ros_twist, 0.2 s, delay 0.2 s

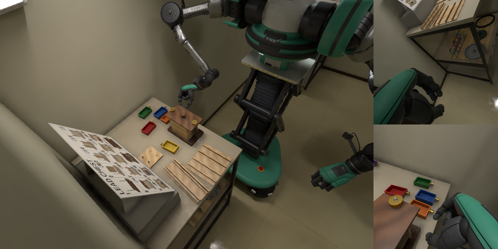R 353 -283 894, 48 3 -88, 8 -100 0, 16, tips 15 25 125, 15 69 125, 7 44 74, -9 40 66, -21 39 59. L 306 409 845, 0 0 -100, -80 60 0, 13, tips 15 -33 124, 24 -61 125, 7 -61 125, -10 -40 66, -21 -39 60. Base. Camera 862 297 1672, -41 -48 -78, -67 74 -9

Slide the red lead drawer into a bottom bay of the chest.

right_twist: {linear: {x: 0.025, y: -0.137, z: -0.006}, angular: {x: -0.02, y: 0.17, z: -0.01}}
right_gripper: {position: 0.038}
right_thumb: {thumb_x: 0.000, thumb_y: 0.000, thumb_z: 0.000}
right_index: {index_x: 0.000, index_y: 0.000, index_z: 0.000}
right_middle: {middle_x: 0.000, middle_y: 0.000, middle_z: 0.000}
right_ring: {ring_x: 0.000, ring_y: 0.000, ring_z: 0.000}
right_little: {little_x: 0.000, little_y: 0.000, little_z: 0.000}
left_twist: {linear: {x: 0.000, y: 0.000, z: 0.000}, angular: {x: 0.00, y: 0.00, z: 0.00}}
left_gripper: {position: 0.013}
left_thumb: {thumb_x: 0.000, thumb_y: 0.000, thumb_z: 0.000}
left_index: {index_x: 0.000, index_y: 0.000, index_z: 0.000}
left_middle: {middle_x: 0.000, middle_y: 0.000, middle_z: 0.000}
left_ring: {ring_x: 0.000, ring_y: 0.000, ring_z: 0.000}
left_little: {little_x: 0.000, little_y: 0.000, little_z: 0.000}
cmd_vel: {linear: {x: 0.000, y: 0.000}, angular: {z: 0.00}}
